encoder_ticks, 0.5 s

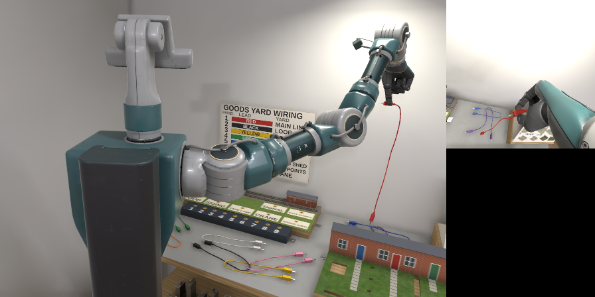R joints 105 58 -29 44 25 -102 1, 491 -666 505, 0 0 -100, 74 -67 0, 0, tips 5 35 123, 18 52 125, 6 45 63, -10 43 56, -22 42 51. Torso joints 728. Camera -616 -199 675, 95 4 -30, 5 -100 2
3240,2708,1714,2549,2336,887,2058,0,5,35,123,18,52,125,6,45,63,-10,43,56,-22,42,51,728

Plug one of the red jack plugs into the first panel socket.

3232,2711,1717,2558,2340,884,2062,0,11,50,119,18,39,119,6,45,63,-10,43,56,-22,42,51,728
